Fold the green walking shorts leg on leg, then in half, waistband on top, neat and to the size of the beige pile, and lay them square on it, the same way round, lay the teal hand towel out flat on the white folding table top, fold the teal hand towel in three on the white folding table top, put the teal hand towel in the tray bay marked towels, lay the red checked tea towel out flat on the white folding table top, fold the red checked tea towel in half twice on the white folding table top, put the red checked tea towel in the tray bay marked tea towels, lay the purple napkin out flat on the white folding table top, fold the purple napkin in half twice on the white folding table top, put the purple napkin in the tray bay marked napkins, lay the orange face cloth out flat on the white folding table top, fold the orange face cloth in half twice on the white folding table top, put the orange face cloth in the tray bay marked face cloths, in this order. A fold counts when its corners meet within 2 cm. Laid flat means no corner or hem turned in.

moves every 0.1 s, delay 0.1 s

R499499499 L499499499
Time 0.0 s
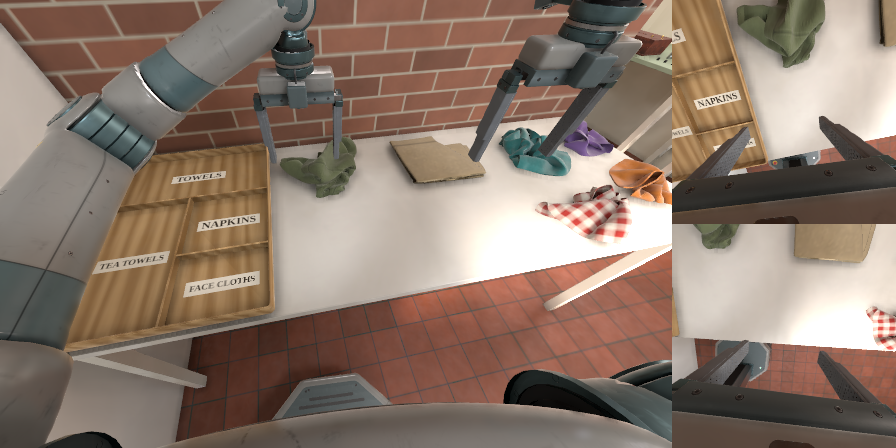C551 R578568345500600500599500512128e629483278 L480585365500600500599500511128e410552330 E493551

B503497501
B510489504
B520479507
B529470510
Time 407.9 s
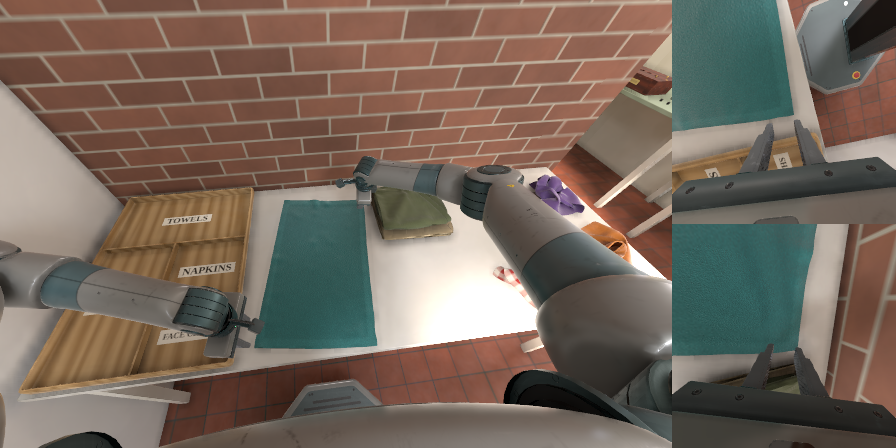C551 R522680422500591541501459591038e577588339 L438678294500600510498510401038e358584290 E493551

R503487435494499500503 L504501498499499500503
R503487433493500500500 L503502498499499500500
R503488432493500500500 L503502499499499500495
R503490432493500500495 L504501498499499500500
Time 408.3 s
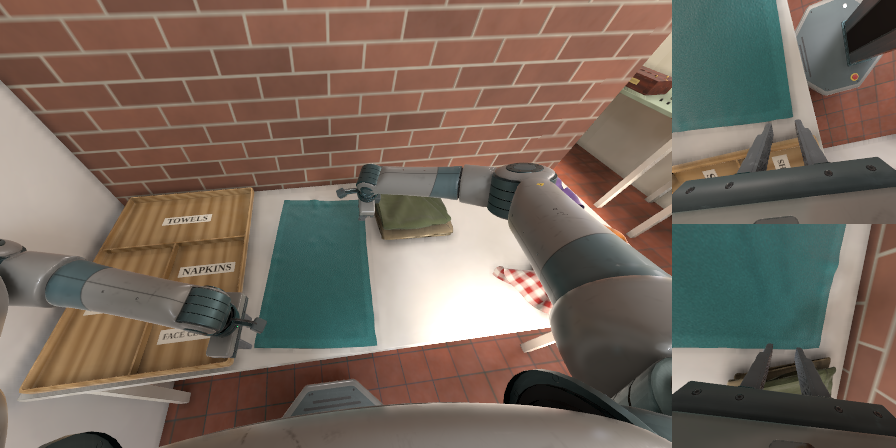C551 R522676403500593536500464593041e590585337 L439678294500600509499509400041e358584291 E493551

R502491432494499500500e525496491 L504501498499499500500
R502494430494499500500e522498491 L504501498499499500500
R503497429494499500500e520501491 L503501499499499500500
R503500429493500500500e518504490 L503501499
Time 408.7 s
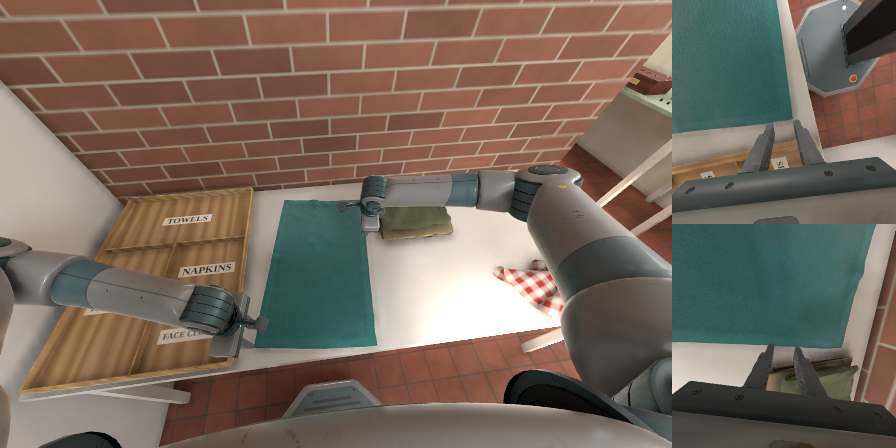C551 R523674382500595530500470595036e598584334 L440679294500600508500508400036e359585292 E493551

R503502429493500500500e515507490 L503501498
R501501426493500500500e513508491 L504501498
R500501422494500500500e510510491 L504502497
R498501420494500500500e506513492 L504501497
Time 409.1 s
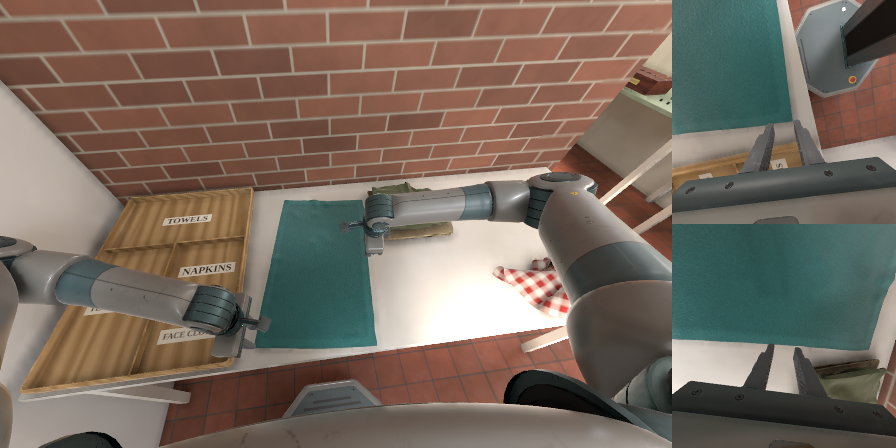C551 R524674360500597524499476597036e604585331 L441680294500600507500507400036e360586293 E493551

R498503419494500500500e503516492 L505501497
R499505419494500500500
R500506421494500500500 L504500498
R501507424494500500500 L504500498
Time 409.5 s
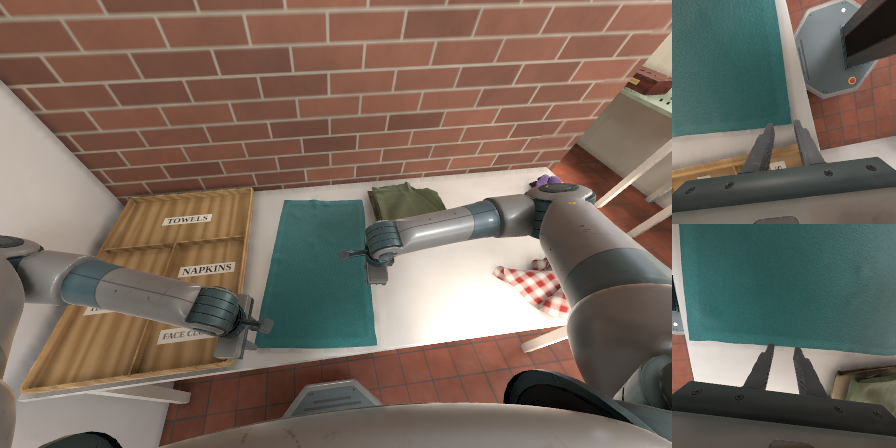C551 R523675335499598519500481598036e606590328 L442680293500600507500507400036e361587294 E493551

R500507427494500500500 L504500498
R499507432494500500500 L503501499
R499508437494500500500e490524493 L502502499
R499510445495500500500e490522493 L502503499e504499504
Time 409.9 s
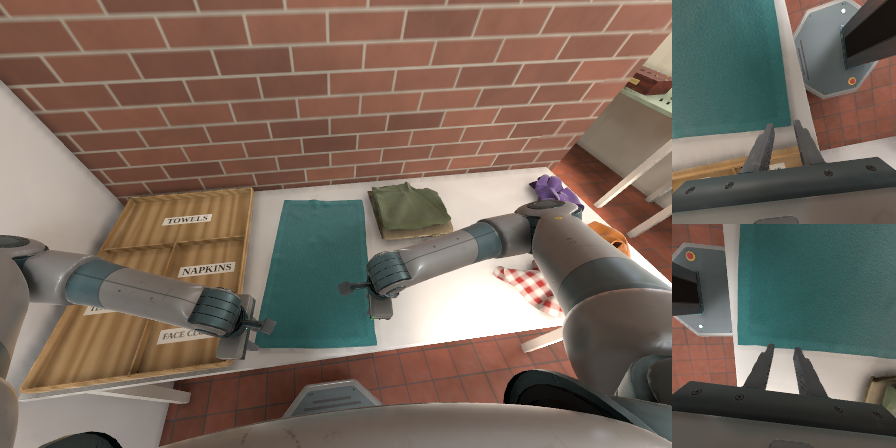C551 R523678311499599512500488599036e604600324 L443680293500600507500507400036e362588295 E493551

R499512454495500500500 L501504499e504500504
R501516463 L501508499e504502503
R502520472497500500500 L501514499e504507500
R503522480 L501518499e504510498
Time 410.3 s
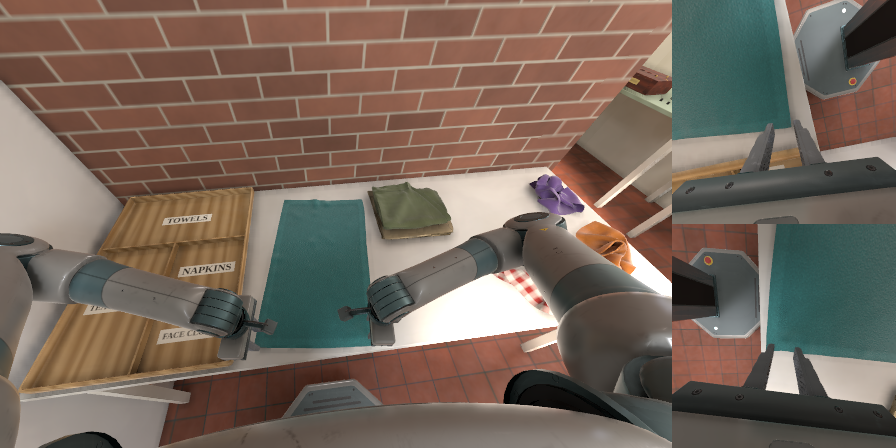C551 R523682298499600508500492600036e602606322 L443683293500600507500507400036e363588295 E493551

R502521486 L501519499
R502515492 L500514498
R501508495
hold
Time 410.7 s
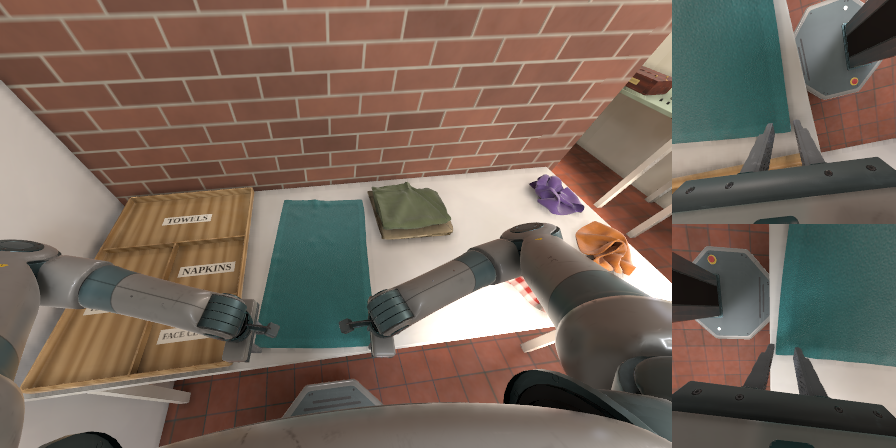C551 R524688295500600507500493600036e603610319 L443688293500600507500507400036e364591294 E493551

hold
hold
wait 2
R500505499 L501505499
R499510500 L501510499
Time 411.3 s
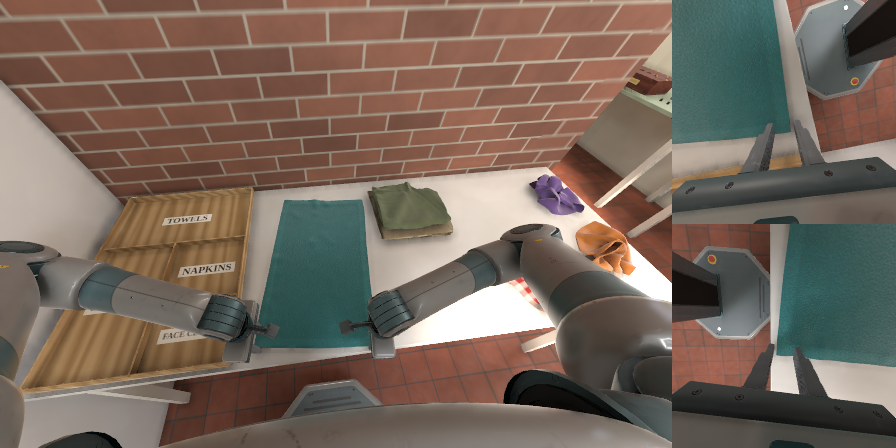C551 R524688295499600507500493600036e603610319 L443688293500600507500507400036e364592294 E493551

R499515499 L500515500
R500516499 L500515500
R500512499 L500511500
L500506500
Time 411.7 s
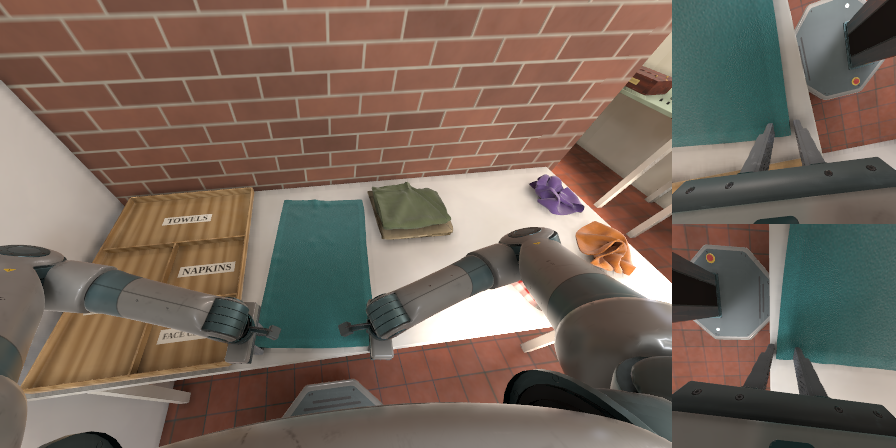C551 R523693295500600507500493600036e602612317 L443693293500600507500507400036e365594294 E493551

hold
hold
hold
R500503499500500500494 L500501499499500500494
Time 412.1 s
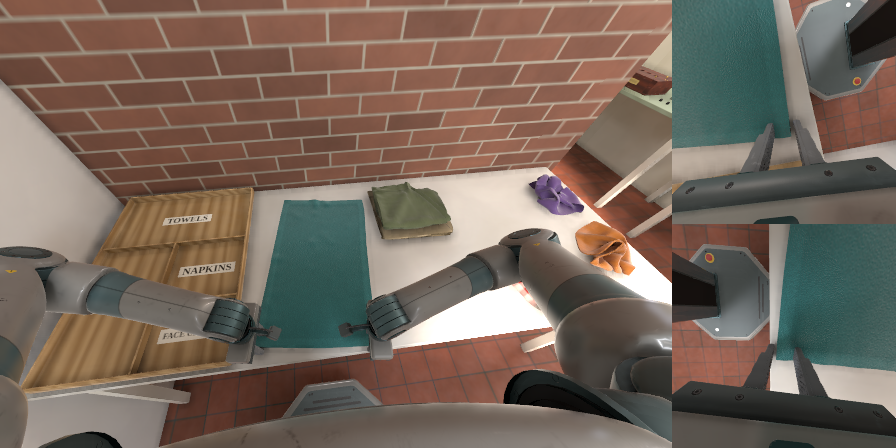C551 R523693295499600507500493600036e602612318 L443693293500600507500507400036e365595294 E493551

R500503500499500500488 L500500499499500500488
L500501499
R501503499499500500493 L500502499499500501493
hold
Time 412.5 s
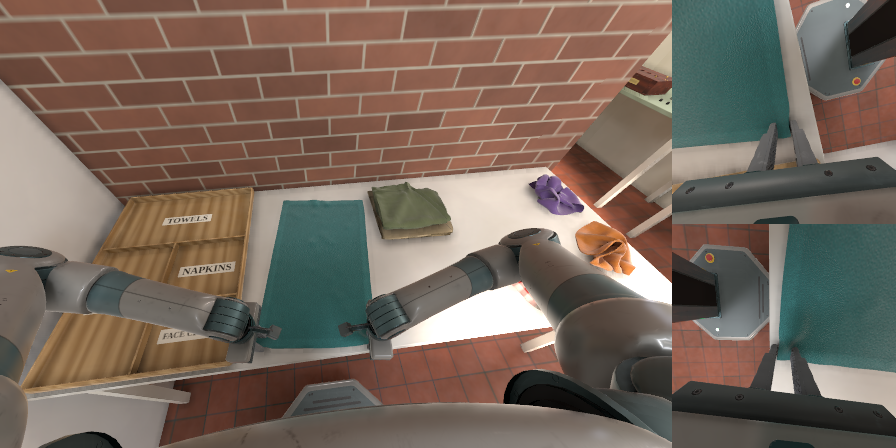C551 R523693295499600507499493600020e602612318 L443693293500600507500507400019e365594294 E493551

R501503499499500499491 L500502500499500500492
hold
R501504499498500499496 L500502500499500500496
hold
